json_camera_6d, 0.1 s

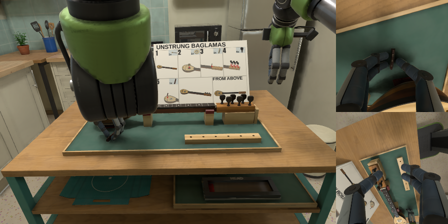R 312 -107 627, 5 90 44, -23 44 -87, 40, tips 0 -29 146, 12 28 147, -12 28 147. L -197 74 735, 5 90 44, -94 -11 33, 16, tips 0 17 146, 12 -16 147, -12 -16 147. Base. Camera 1289, -5 -90 -44
{"right": {"position": [0.312, -0.107, 0.627], "rotation": [0.971, 0.062, -0.231, -0.234, 0.438, -0.868], "gripper": 0.040, "thumb": [0.000, -0.029, 0.146], "index": [0.012, 0.028, 0.147], "middle": [-0.012, 0.028, 0.147]}, "left": {"position": [-0.197, 0.074, 0.735], "rotation": [-0.346, 0.424, -0.837, -0.937, -0.112, 0.331], "gripper": 0.016, "thumb": [0.000, 0.017, 0.146], "index": [0.012, -0.016, 0.147], "middle": [-0.012, -0.016, 0.147]}, "base": [0.000, 0.000, 0.000]}

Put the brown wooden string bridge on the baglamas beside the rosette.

{"right": {"position": [0.312, -0.107, 0.627], "rotation": [0.971, 0.062, -0.231, -0.234, 0.438, -0.868], "gripper": 0.041, "thumb": [0.000, -0.030, 0.146], "index": [0.012, 0.028, 0.147], "middle": [-0.012, 0.028, 0.147]}, "left": {"position": [-0.198, 0.074, 0.734], "rotation": [-0.346, 0.424, -0.837, -0.937, -0.112, 0.331], "gripper": 0.014, "thumb": [0.000, 0.015, 0.146], "index": [0.012, -0.013, 0.147], "middle": [-0.012, -0.013, 0.147]}, "base": [0.000, 0.000, 0.000]}
